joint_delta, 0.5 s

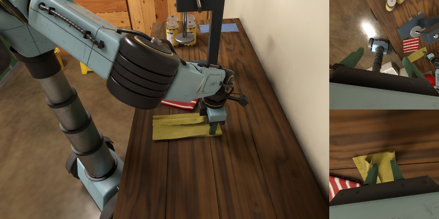R joints 20 80 -54 92 79 -56 49, 314 -524 915, 2 2 -100, -61 -79 -3, 36. L joints 123 10 -96 78 -58 97 -111, 422 -1 1375, 0 0 -100, 0 -100 0, 110. Torso joints 459. Camera -87 -791 1484, 43 55 -71, 74 -67 -7

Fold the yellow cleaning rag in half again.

R521471505505466461532560
